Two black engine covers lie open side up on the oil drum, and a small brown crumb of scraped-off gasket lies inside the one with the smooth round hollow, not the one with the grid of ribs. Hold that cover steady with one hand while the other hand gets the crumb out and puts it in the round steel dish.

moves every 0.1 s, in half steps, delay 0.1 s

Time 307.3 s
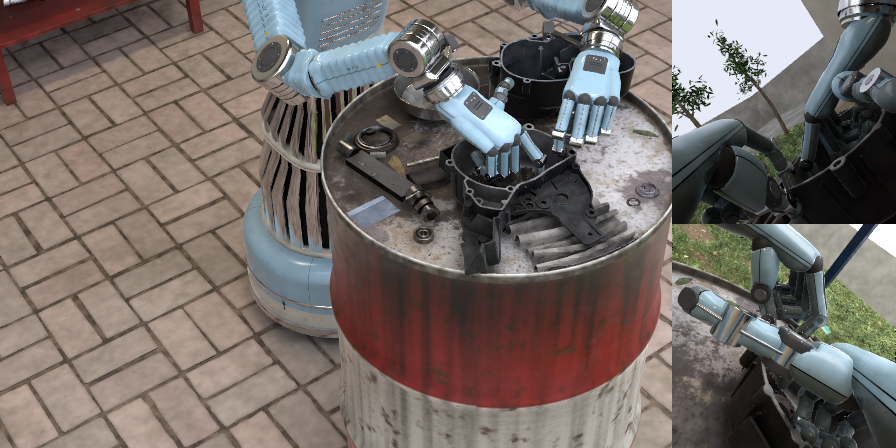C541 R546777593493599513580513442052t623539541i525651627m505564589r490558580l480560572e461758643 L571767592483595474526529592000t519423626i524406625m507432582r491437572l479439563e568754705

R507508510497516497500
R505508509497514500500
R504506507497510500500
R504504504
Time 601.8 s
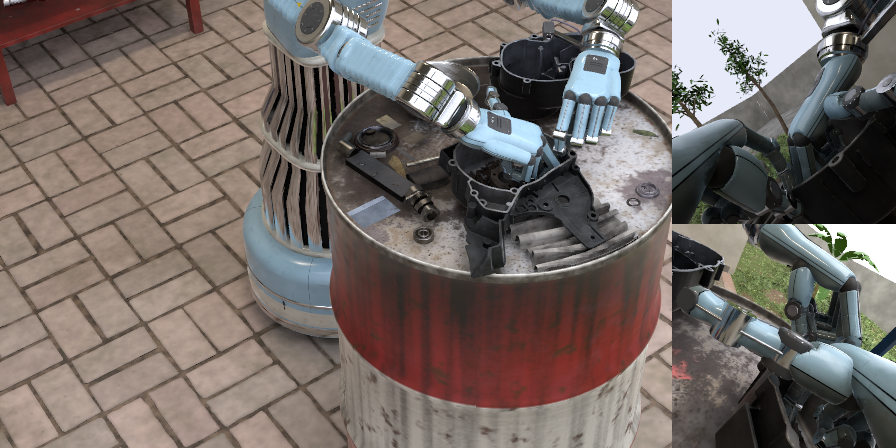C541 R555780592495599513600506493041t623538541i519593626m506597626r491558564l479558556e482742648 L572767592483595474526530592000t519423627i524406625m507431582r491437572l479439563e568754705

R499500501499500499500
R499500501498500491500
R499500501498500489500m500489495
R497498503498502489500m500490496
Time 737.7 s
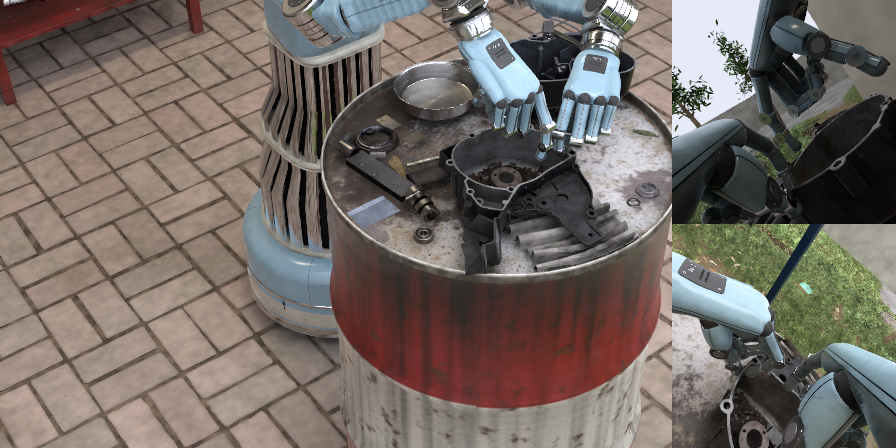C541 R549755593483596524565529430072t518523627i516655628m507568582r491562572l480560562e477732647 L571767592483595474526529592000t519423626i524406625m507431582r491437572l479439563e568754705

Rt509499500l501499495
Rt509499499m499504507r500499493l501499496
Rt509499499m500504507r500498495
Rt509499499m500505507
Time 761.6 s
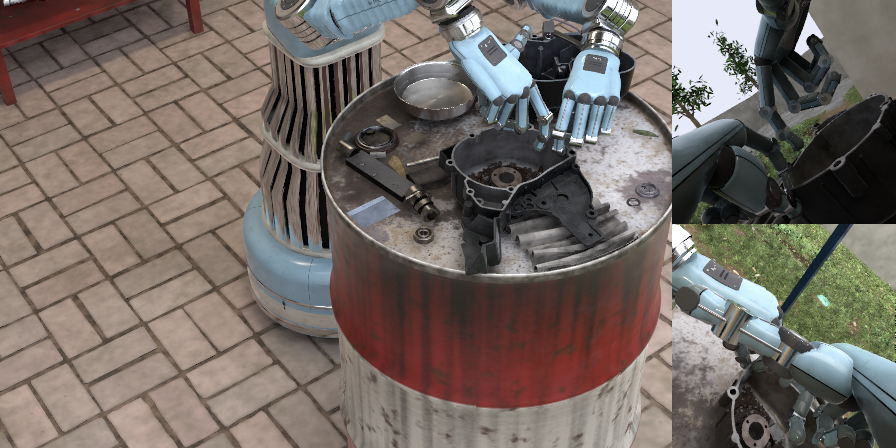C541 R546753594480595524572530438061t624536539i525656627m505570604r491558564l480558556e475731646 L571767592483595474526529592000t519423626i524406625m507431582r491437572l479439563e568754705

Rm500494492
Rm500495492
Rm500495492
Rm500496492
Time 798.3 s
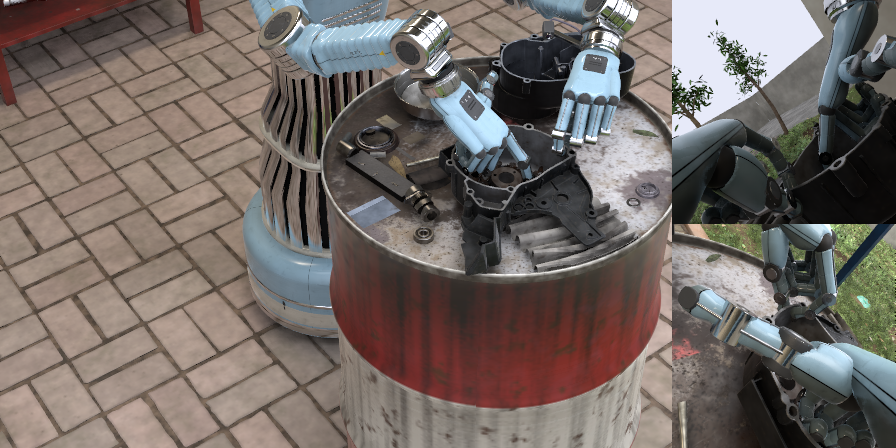C541 R536775595469592526581540457068t623538540i528683610m505563578r491558563l479558556e466744643 L571767592483595474526529592000t519423626i524406625m507431582r491437572l479439563e568754705

R501498499i501497504m501499501
R501496499i499497505m500499501
R503496500i496497505m499500500
R500494500i494497504m498500499
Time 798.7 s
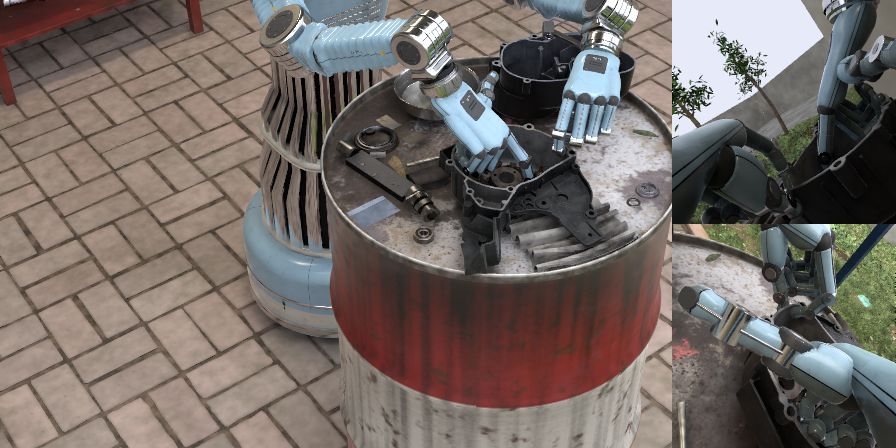C541 R536775594469591526581540457067t623538540i529681613m506562580r491558563l479558556e467743643 L572767592483595474526529592000t519423626i524406625m507431582r491437572l479439563e568754705

R501488499i493497503m499501499
R507470499499504501500
R513452499497510500500i500501498
R514442501496516498500i504502497
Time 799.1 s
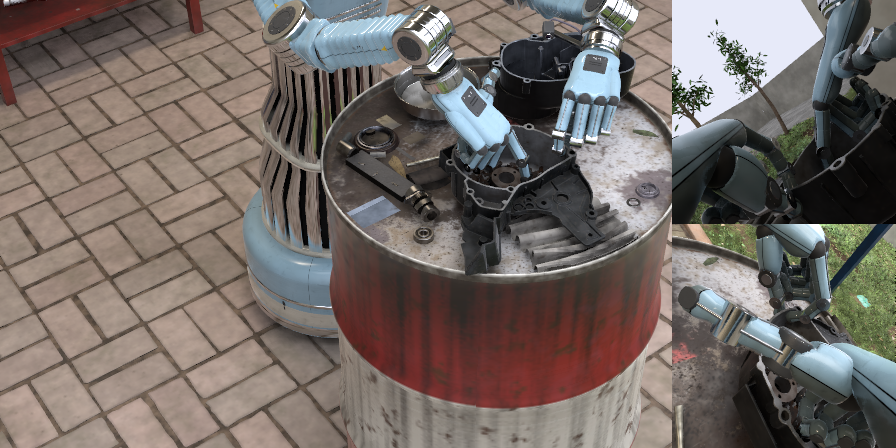C541 R537770594469592526580540455066t623538540i522678616m505562579r491558563l479558556e470739644 L572767592483595474526529592000t519423626i524406625m507431582r491437572l479439563e568754705

R515444502494520497500i505503497
R519454507495522497500
R521464508494524500500
R519470510494522500500
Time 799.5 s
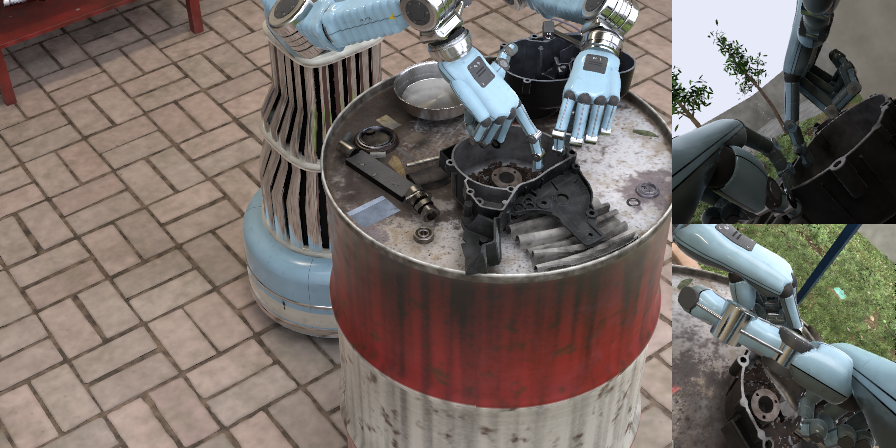C541 R542759595476593527571536439067t623538540i527681613m505562579r491558563l479558556e472734645 L572767592483595474526529592000t519423626i524406625m507431582r491437572l479439563e568754705

R519474510494520500500
R514480506497518500500
R511484506497514500500
R506492503
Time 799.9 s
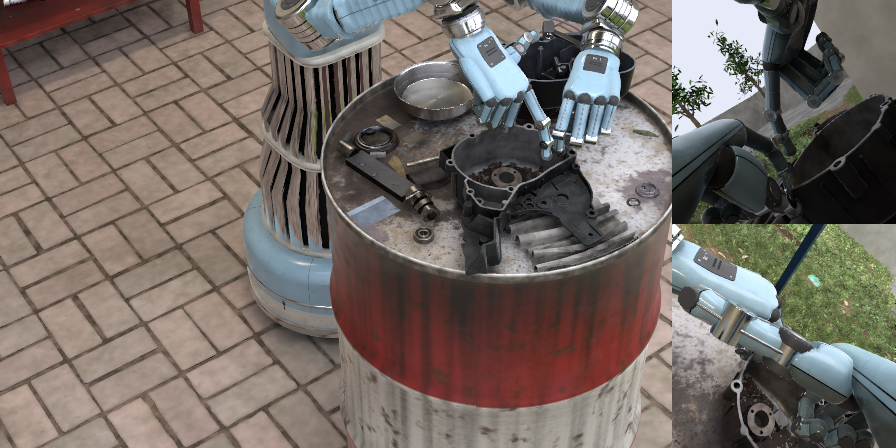C541 R545754596480594528563534430067t623538540i527681613m505562579r491558563l479558556e475732646 L572767592483595474526529592000t519423626i524406625m507431582r491437572l479439563e568754705

R501498501500502500500
hold
hold
R493510495504492502500
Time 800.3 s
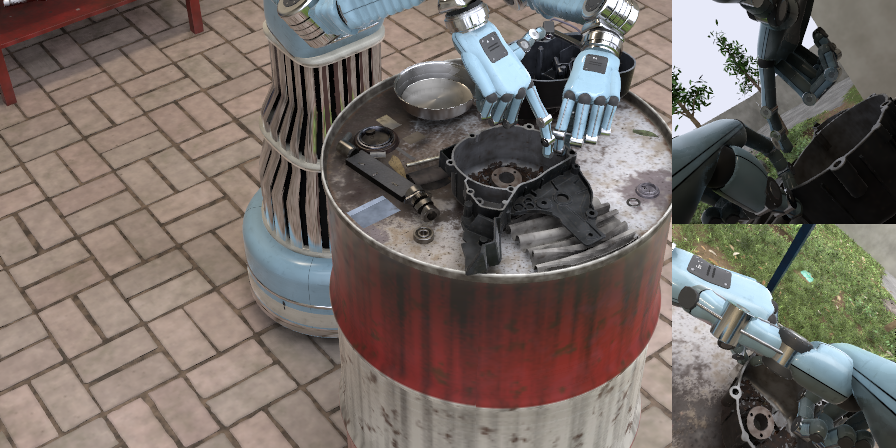C541 R546754597480594528561534429067t623538540i527681613m505562579r491558563l479558556e475732646 L572767592483595474526529592000t519423626i524406625m507431582r491437572l479439563e568754705

R486522488507486505500
R482530483508482506500
R484530485510480505500
R482532486510482505500
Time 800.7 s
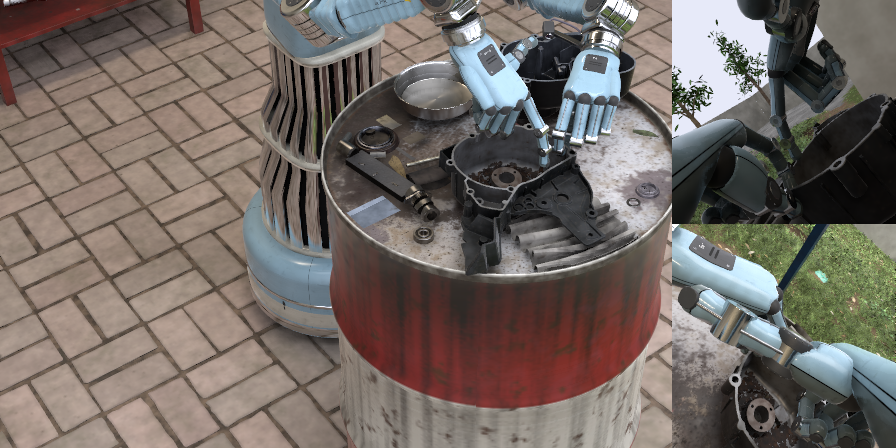C541 R543759594474591531567540438067t623538540i527681613m505562579r491558563l479558556e478731647 L572767592483595474526529592000t519423626i524406625m507431582r491437572l479439563e568754705

R484534491507484505500
R486534491505486506500
R488532492504488504500
R493528498503492503500
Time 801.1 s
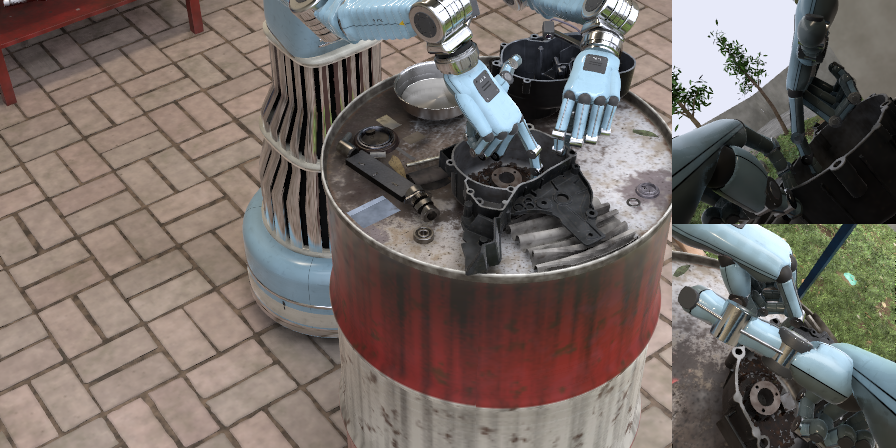C541 R539766592467588533573546449067t623538540i527681613m505562579r491558563l479558556e482730649 L572767592483595474526529592000t519423626i524406625m507431582r491437572l479439563e568754705

R494528500501496501500
R497522503
R497516503
R499508501
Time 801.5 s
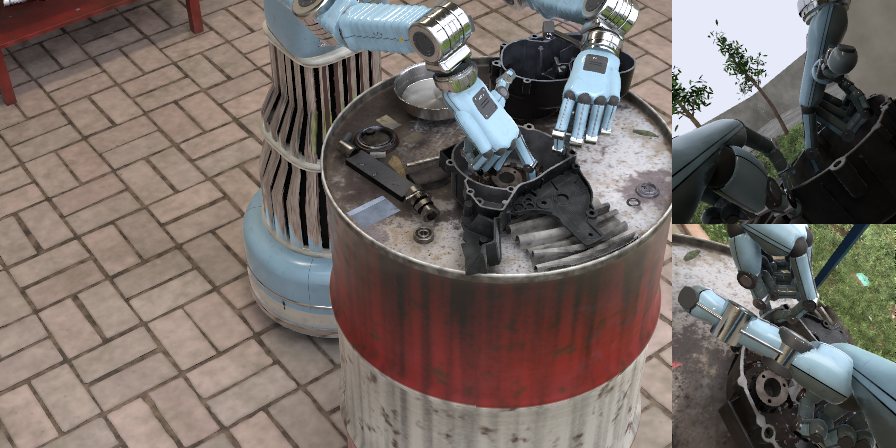C541 R538772591465588532574547452067t623538540i527681613m505562579r491558563l479558556e480734648 L572767592483595474526529592000t519423626i524406625m507431582r491437572l479439563e568754705

hold
hold
hold
R500500503
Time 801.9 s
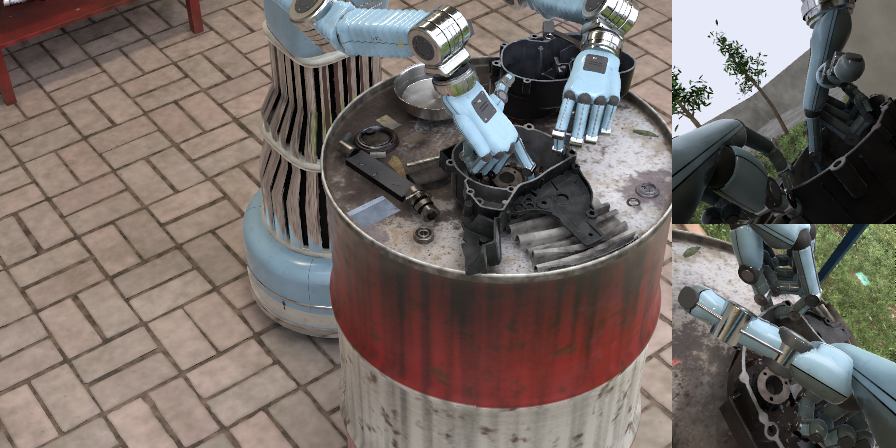C541 R538773591465588532574547452067t623538540i527681613m505562579r491558563l479558556e480735648 L572767592483595474526529592000t519423626i524406625m507431582r491437572l479439563e568754705

R500502503i500500499
R499504501
hold
hold
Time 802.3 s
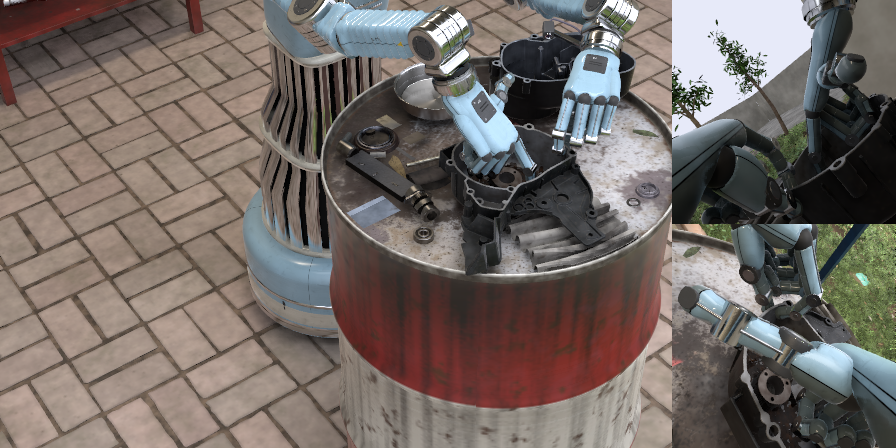C541 R538773592465588532574547452067t623538540i527681613m505562579r491558563l479558556e479736647 L572767592483595474526529592000t519423626i524406625m507431582r491437572l479439563e568754705

Ri500501500
Ri500501501
Ri500499502
Ri500500501
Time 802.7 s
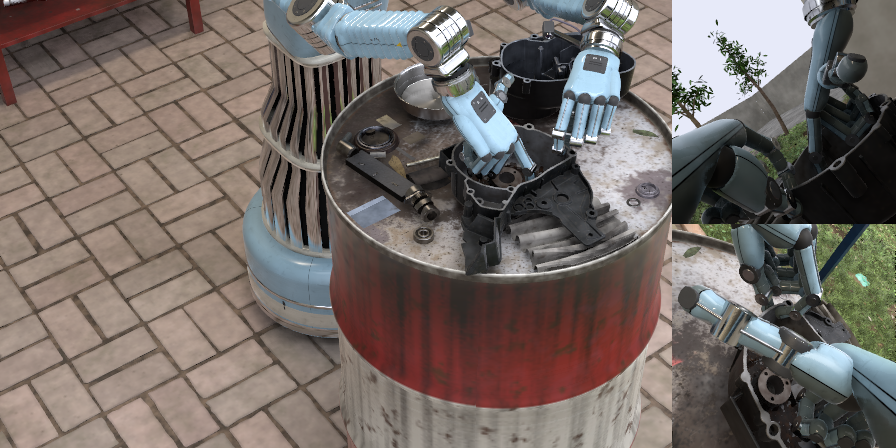C541 R538773592466588532574547451067t623538540i527681614m505562579r491558563l479558556e479736647 L572767592483595474526529592000t519423626i524406625m507431582r491437572l479439563e568754705

R500502503i499500500
Ri499501499
R498502504i499502497
R497504506i500503496
R497504506i501503496
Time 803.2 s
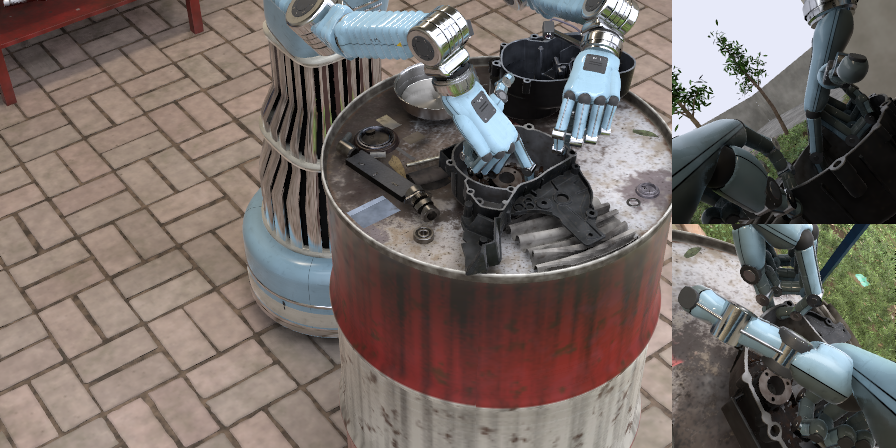C541 R538773592465588532574547451067t623538540i526681613m505562579r491558563l479558556e477737646 L572767592483595474526529592000t519423626i524406625m507431582r491437572l479439563e568754705

R497502506
Ri502501499
Ri502499502
R499500501i502496505
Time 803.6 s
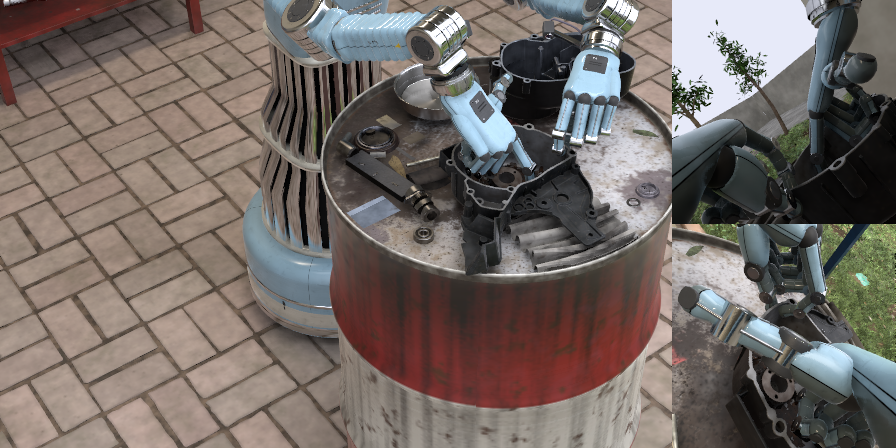C541 R537774593465588532574547451068t623538540i527683611m505562579r491558563l479558556e476738646 L572767592483595474526529592000t519423626i524406625m507431582r491437572l479439563e568754705

Ri501496505
Ri500496505
R498500504i499496505
R495500507i498496504
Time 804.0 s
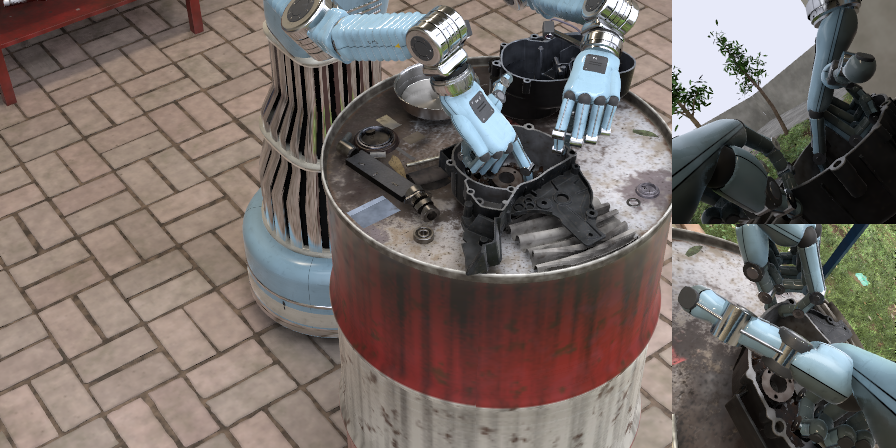C541 R538773593466588532574547451067t623538540i528681614m505562579r491558563l479558556e476738646 L572767592483595474526529592000t519423626i524406625m507431582r491437572l479439563e568754705

R494500508i497497502
R495502507i498501497
R498500507i500504495
R497500506i503504495
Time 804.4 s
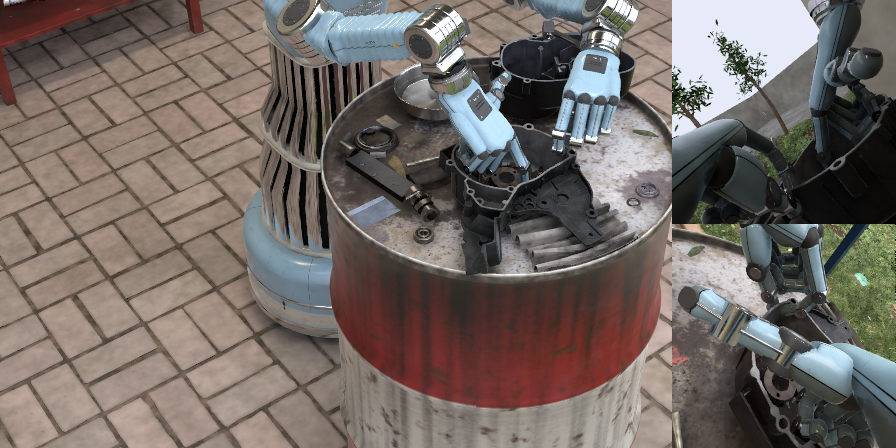C541 R537774594465588532574547451066t623538540i524680615m505562579r491558563l479558556e474739645 L572767592483595474526529592000t519423626i524406625m507431582r491437572l479439563e568754705

Ri505504495
R500500503i507503496
Ri508502498
Ri508500501
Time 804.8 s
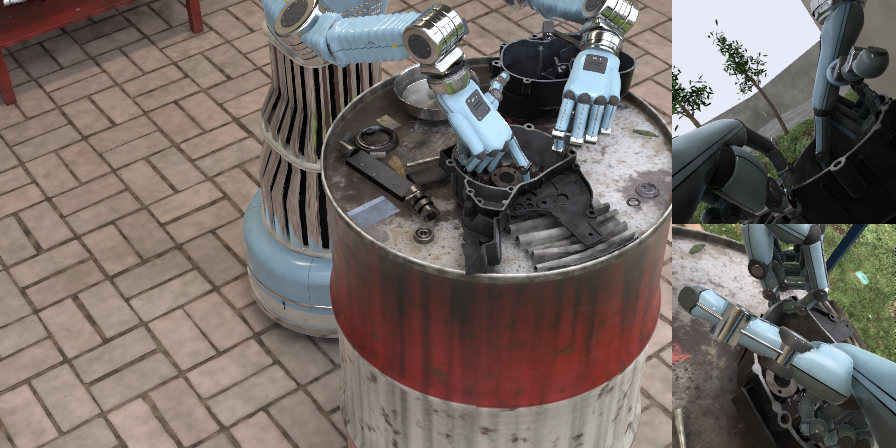C541 R536774594465588532573547451068t623538540i527683610m505562579r491558563l479558556e473740645 L571767592483595474526529592000t519423626i524406625m507431582r491437572l479439563e568754705

Ri506496505
R504498504i504496505
R504498504i502496505 L499500501
R504496504i500495505
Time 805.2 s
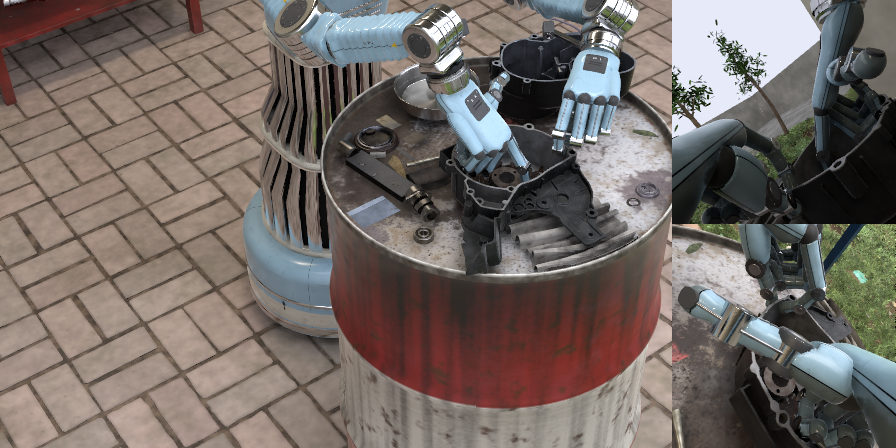C541 R536773594465588532573547450067t623538540i529682613m505562579r491558563l479558556e474739645 L571767592483595474526529592000t519423626i524406625m507431582r491437572l479439563e568754705

R504496504i499495504
R503494503i498496502
R503488503i499499500 L500498500
R507466502497500497500i500501497
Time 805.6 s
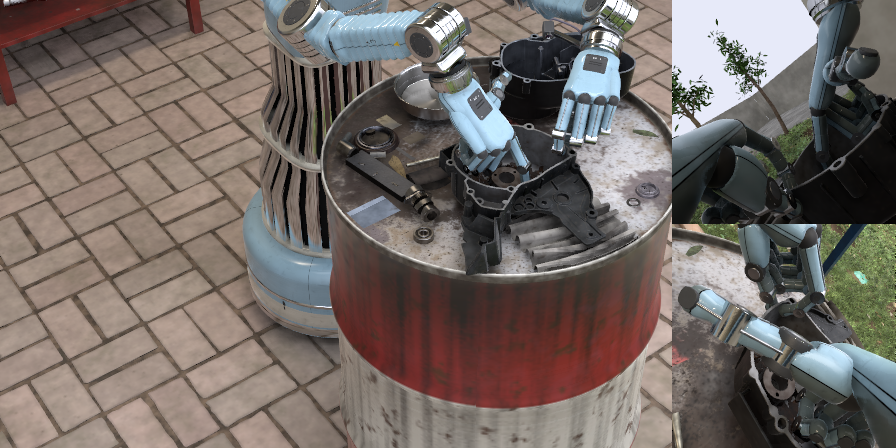C541 R537773594465588532573547451065t623538540i526678616m505562579r491558563l479558556e475738646 L572767592483595474526529592000t519423626i524406625m507431582r491437572l479439563e568754705

R511446498495506494500i501503496
R515438502492514494500i501502498
R521442508490520492500 L501500501
R523454511489522494500i500501500
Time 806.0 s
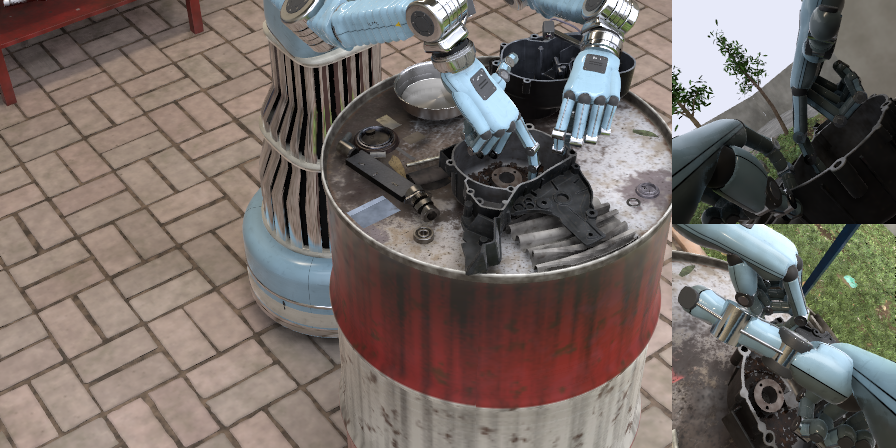C541 R540762594471591531571542444067t623538540i527681613m505562579r491558563l479558556e476733646 L572767592483595474526529592000t519423626i524406625m507431582r491437572l479439563e568754705

R523464514490522495500e494492500
R521474514492520497500e494492500
R515480511493514495500
R508488506497508497500
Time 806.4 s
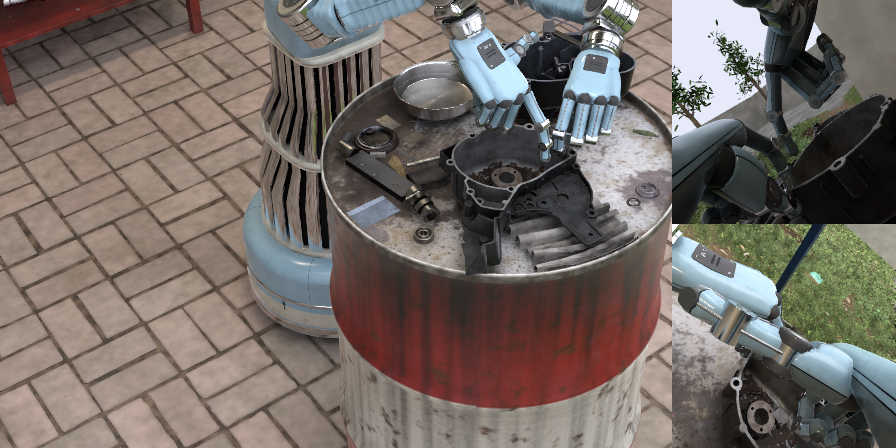C541 R546754596480594528562534429067t623538540i527681613m505562579r491558563l479558556e475732646 L572767592483595474526529592000t519423626i524406625m507431582r491437572l479439563e568754705

R501496501 L499498501
R500500500
hold
hold
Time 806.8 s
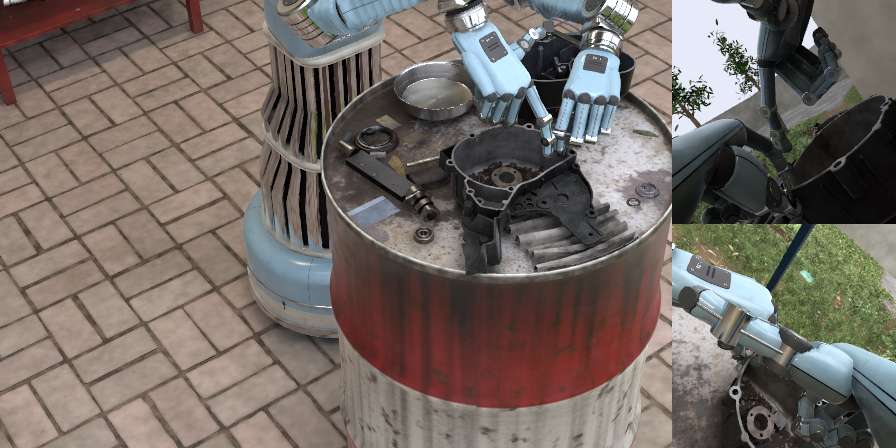C541 R546754596480594528561534429067t623538540i527681613m505562579r491558563l479558556e475731646 L571767592483595474526529592000t519423626i524406625m507431582r491437572l479439563e568754705

R492504497501492507500
R485508492504486513500
R482510489505484514500 L500500500
R479512489503482516500
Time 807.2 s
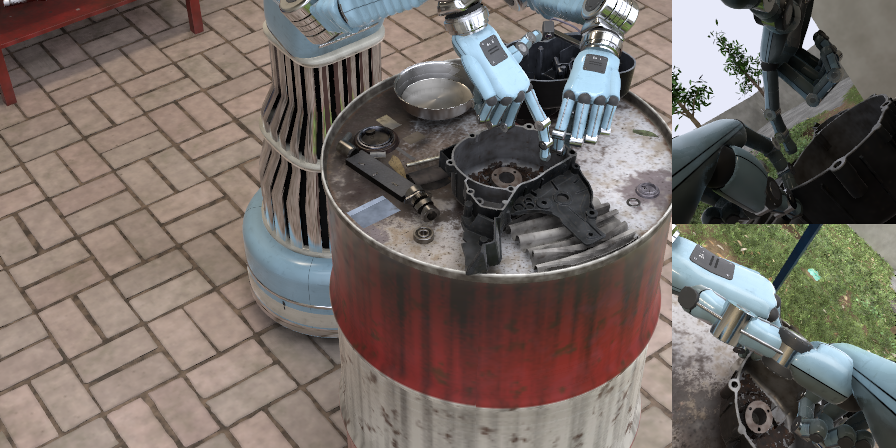C541 R544755595473592528564539434067t623538540i527681613m505562579r491558563l479558556e479729648 L572767592483595474526529592000t519423626i524406625m507431582r491437572l479439563e568754705

R479514489503482516500
R481518490503482516500
R483522493501484516500
R485526495498486515500
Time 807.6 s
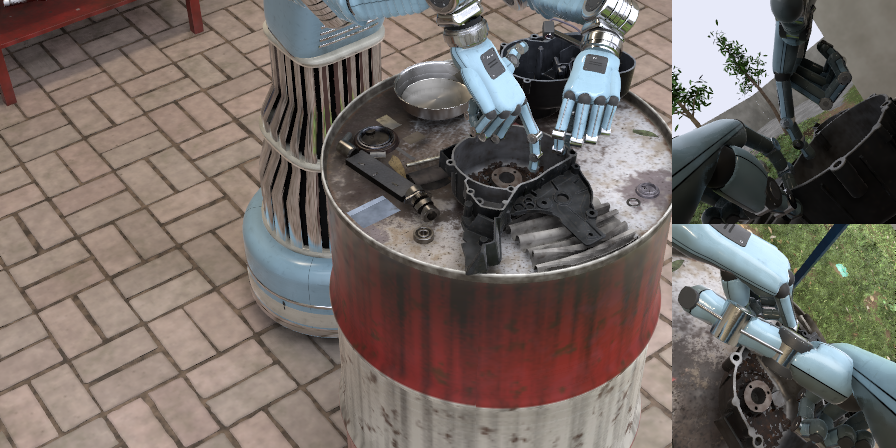C541 R539759593458587526567549444067t623538540i527681613m505562579r491558563l479558556e485725652 L572767592483595474526529592000t519423626i524406625m507431582r491437572l479439563e568754705

R487528498496488514500
R489528499498488513500
R490530501498492510500
R493528504
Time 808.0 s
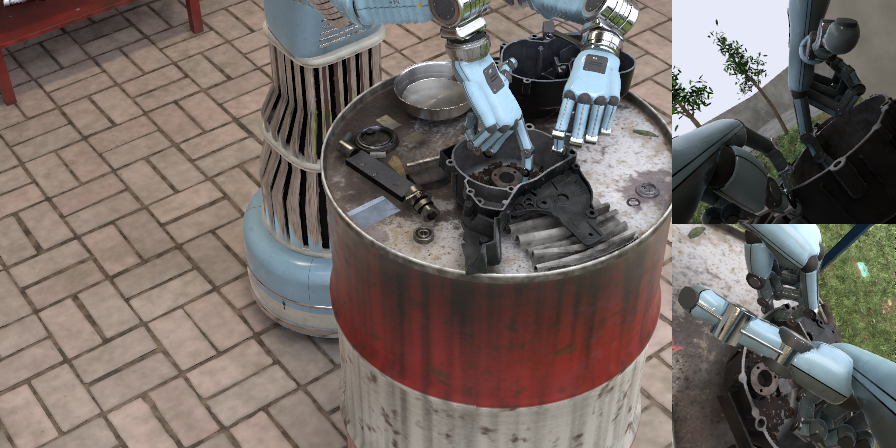C541 R535765592448583521567555449067t623538540i527681613m505562579r491558563l479558556e485728651 L572767592483595474526529592000t519423626i524406625m507431582r491437572l479439563e568754705

R493524504
R496518504500500500500
hold
hold
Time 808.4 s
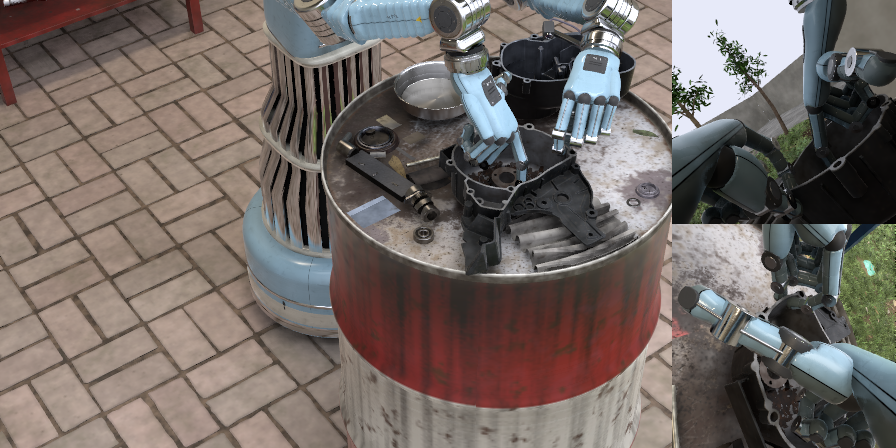C541 R534770593446582519566555450067t623538540i527681613m505562579r491558563l479558556e481733648 L572767592483595474526529592000t519423626i524406625m507431582r491437572l479439563e568754705

hold
hold
R500502503
R500504503
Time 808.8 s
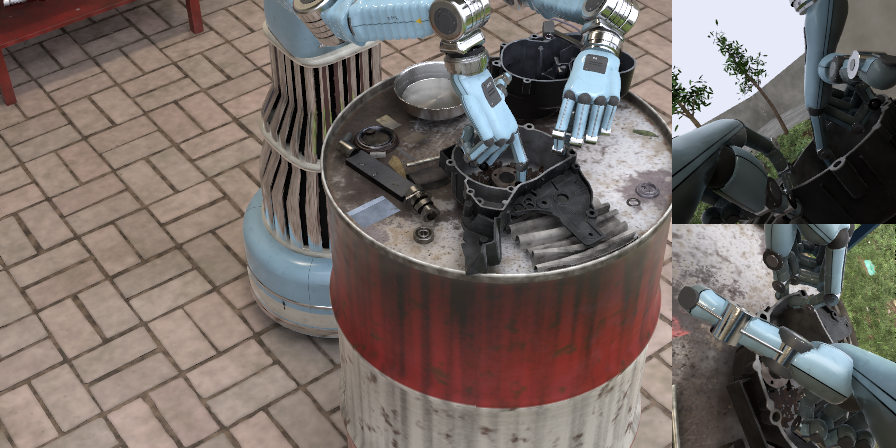C541 R534770593446582520566555450067t623538540i527681613m505562579r491558563l479558556e481733648 L572767592483595474526529592000t519423626i524406625m507431582r491437572l479439563e568754705

R499506501
R499504501
hold
hold
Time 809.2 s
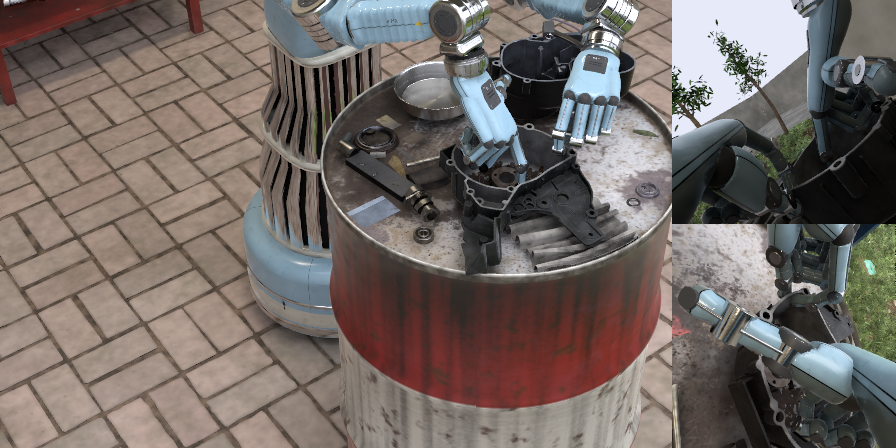C541 R534771593446582520566555449067t623538540i527681613m505562579r491558563l479558556e480734648 L572767592483595474526529592000t519423626i524406625m507431582r491437572l479439563e568754705

R500500497501492499500
R500500494501484499500
R500500494500480497500i501500501
R499502493499478496500
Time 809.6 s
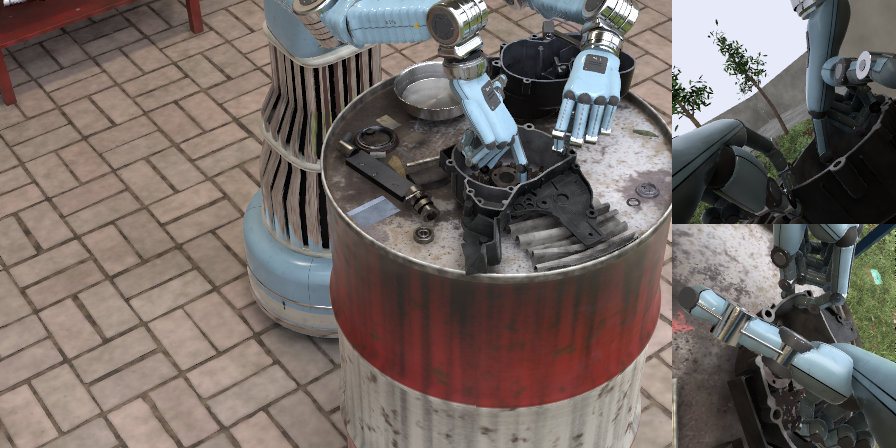C541 R534771592446583515572555457067t623538540i527681613m505562579r491558563l479558556e481733648 L572767592483595474526529592000t519423626i524406625m507431582r491437572l479439563e568754705

R496502493499476496500i500500501
R496502493497476497500i500499500
R499502493496476496500
R500502494494476497500
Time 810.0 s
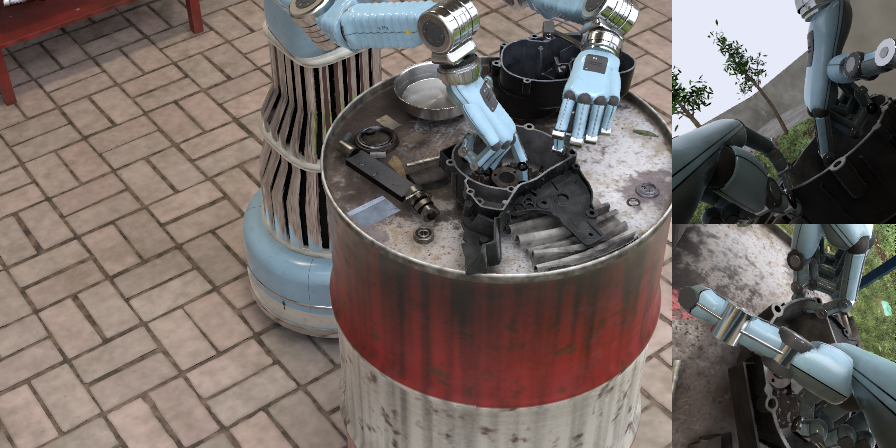C541 R534772589447585503580551470067t623538540i527681614m505562579r491558563l479558556e479734647 L572767592483595474526529592000t519423626i524406625m507431582r491437572l479439563e568754705

R497502494494478497500
R497502494494478497500
R500502494494478497500i500501500
R502502496495478497500
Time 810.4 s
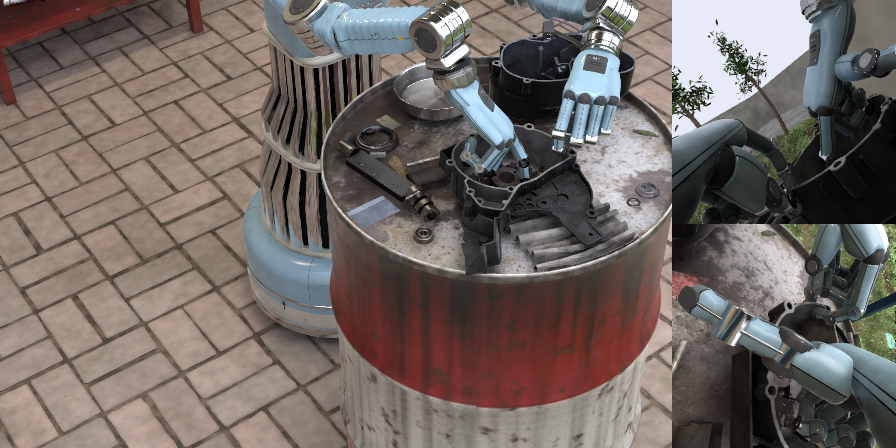C541 R534772587449586490586548482067t623538540i527681613m505562579r491558563l479558556e477736646 L572767592483595474526529592000t519423626i524406625m507431582r491437572l479439563e568754705

R500502494496478496500
R499502496496480496500
R499502499496488498500
Ri501499500
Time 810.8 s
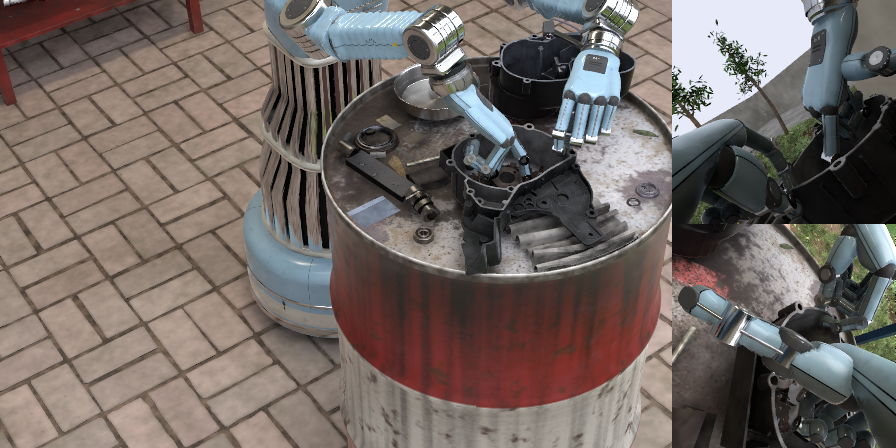C541 R534773586454587481589546492067t623538540i526682613m505562579r491558563l479558556e475737645 L572767592483595474526529592000t519423626i524406625m507431582r491437572l479439563e568754705

R500500500500500500500i501498500
Ri502497501
Ri501497502
Ri501499502
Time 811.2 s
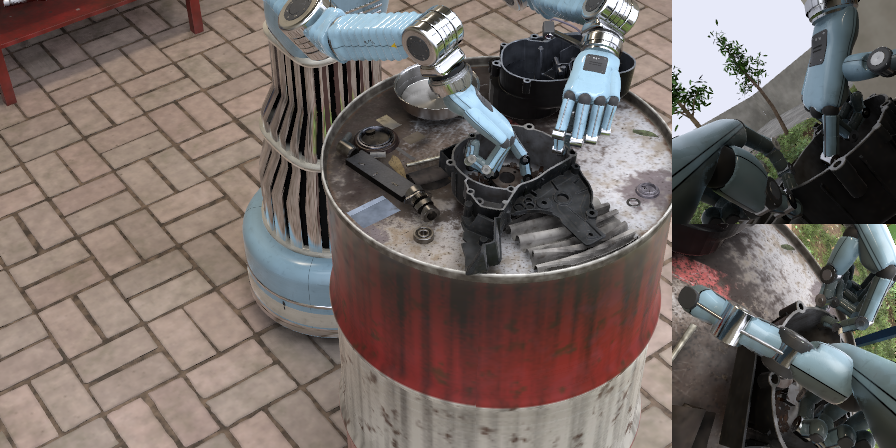C541 R534773586454587481589545492066t623538540i527680613m505562579r491558563l479558556e475737645 L572767592483595474526529592000t519423626i524406625m507431582r491437572l479439563e568754705

Ri500499502
Ri500498503
Ri499499502
Ri499500501
Ri499501500
Ri500501498
hold
Ri502502496
